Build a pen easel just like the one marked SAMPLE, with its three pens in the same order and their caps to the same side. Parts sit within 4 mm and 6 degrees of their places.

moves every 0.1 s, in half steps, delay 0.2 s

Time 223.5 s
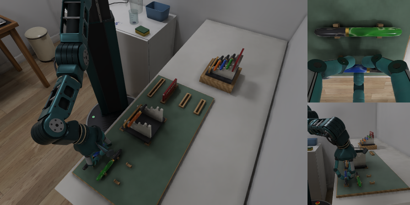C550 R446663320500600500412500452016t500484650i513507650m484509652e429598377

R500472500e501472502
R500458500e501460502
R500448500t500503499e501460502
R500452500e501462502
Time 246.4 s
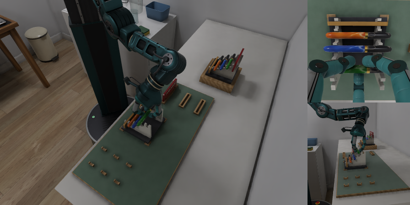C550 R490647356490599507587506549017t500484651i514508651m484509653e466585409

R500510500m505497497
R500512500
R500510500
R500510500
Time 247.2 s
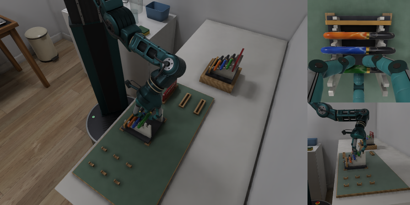C550 R490650356489599506587506549017t500484651i514508651m484509652e467584408

hold
Rm505497498
Rt500499500i500500499m503498499
Rt500496500i504502500m499501499
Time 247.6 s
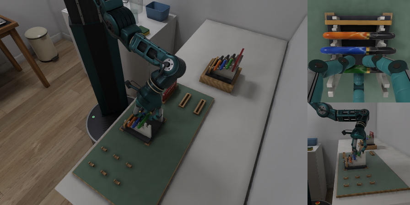C550 R490650356489599506587506549017t500484651i514508651m484509652e467584408

Rt500492501i507504501m496503500
Rt500492501i507504502m495503500
Ri505503501
Rt500498500
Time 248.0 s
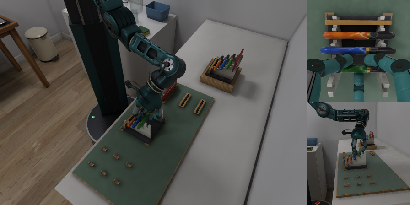C550 R490650356489599506587506549027t500478652i518511652m481511652e467584408

hold
hold
R500496500
R500490500
R500482500
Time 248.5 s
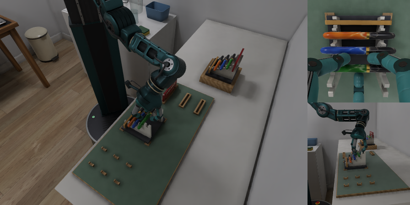C550 R490650356489599506587506549034t500475652i522513652m478512653e467584408

R500478500t500499500m499501500
R502474499
R504472498
R504474498
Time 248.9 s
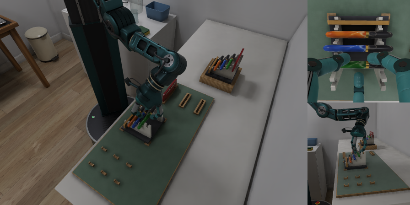C550 R490647356489599506587506548035t500474652i522513652m478513653e466584409

R504478498i501501500
R501484497
R501488497
hold
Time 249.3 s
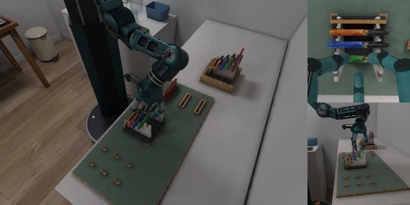C550 R491642355490599506587506549036t500474652i523513652m477513653e467584408

R500496500
hold
hold
R503498505500494500500
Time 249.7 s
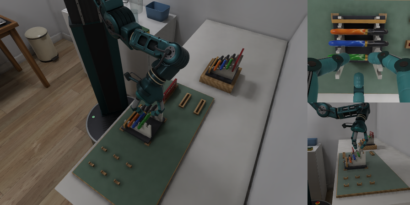C550 R491640355489599506587506548036t500474652i523513653m477513653e467584408

R507494514501488497500
R514492524500482496500
R517492532500476496500t500499500m499501500
R519492540500470496500
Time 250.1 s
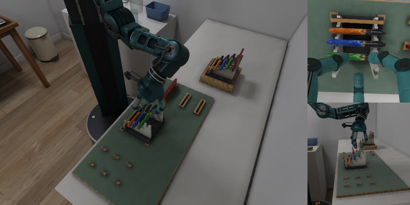C550 R492639357490599506584505553036t500474652i523513653m477513653e466585410

R523492544499466494500
R525494548499464494500
R526496550501464493500i501500500
R525500548502466495500
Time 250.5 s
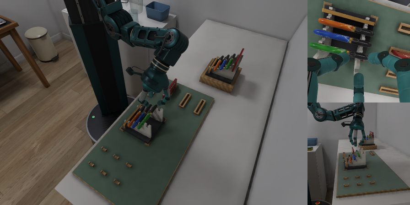C550 R497638365493600503571503571037t500473652i523513653m476514653e464591417

R525504548500466496500
R525508548500466496500
R526512550500466496500t500499500
R526516550500464496500
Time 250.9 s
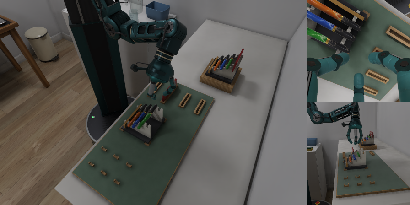C550 R502638376496600502551500586038t500473652i524514653m476514653e461595425

R526518552498464496500
R526520554498466496500
R528524555500468496500
R532528554500470496500
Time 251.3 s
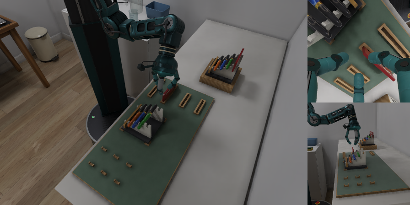C550 R507641386498600500527500596039t500472652i524514653m476514653e457599433

R534530548499474498500
R528532542500482500500
R522532532502488499500
R513528523
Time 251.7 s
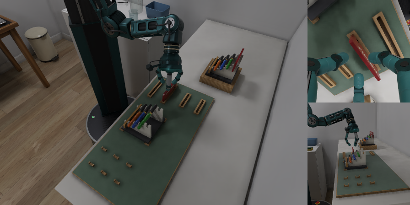C550 R514647397500600500507500600039t500472652i524514653m476514653e455600438

R509522514500496500500
R505512506
R501504502
hold
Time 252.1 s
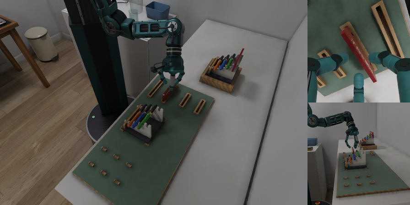C550 R517653401499600500502500600039t500472652i524514653m476514653e455601440

hold
R500506500t500501500
R501512502t500502500i499499500m501499500
R501520502t500503499i495497498m505497498
R501524502t500502500i498499500m502499500
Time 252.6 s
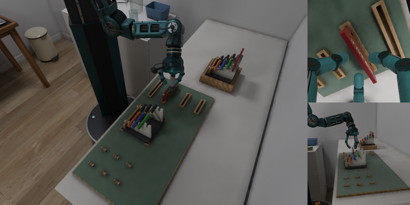C550 R517654401500600500502500600038t500473652i524514653m476514653e455601440

R501526502t500502499i497498499m503498499
R501524502502500499500t500505499i494497498m506497498
R500518500t500500501i499500500m501500500
R500512500t500502500i497498499m504498499
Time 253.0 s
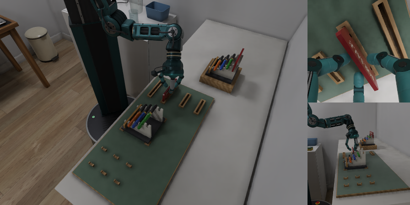C550 R517659402500600500502500600031t500476652i520512652m480512652e455601440

R500508500t500498501i503502502m497502502
Rm497502501
hold
hold
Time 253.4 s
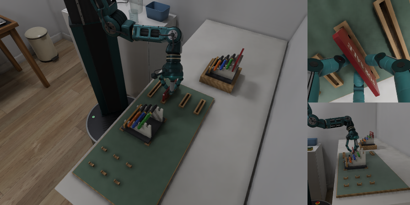C550 R517661402500600501502499600028t500477652i519511652m481511652e455601440

Rt500505500i496497500m504498500
hold
Rt500505500i495497500
Rt500505500i495497500m504498500
Rt500505500m504498500
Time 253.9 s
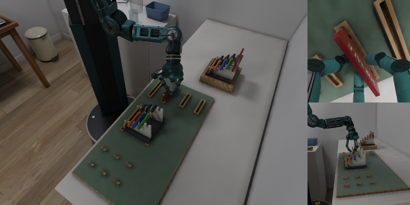C550 R517661402500600501502499600025t500479652i518510653m482511652e455601440

Rt500501500i499499500m502499500
Rt500504498i494497497m505497498
Rt500507497i490494495m509495496
Rt500509496i488493493m511494494
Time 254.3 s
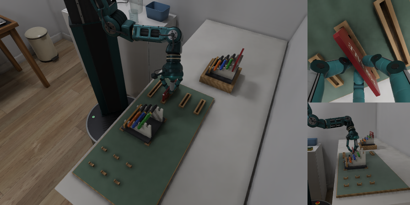C550 R517661402500600501502499600016t500484653i514508653m486508652e455601440

Ri488493494
Ri489494494m507496496
Rt500504498i490494495m505497497
Ri491495495
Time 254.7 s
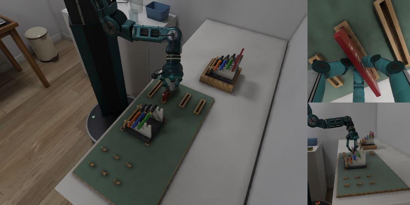C550 R517661402500600501502499600009t500488651i512507652m490506650e455601440

R500496500t500503499i491495496m504498498
R500492500
R500488500
R500484500t500502499i492495496m503499499
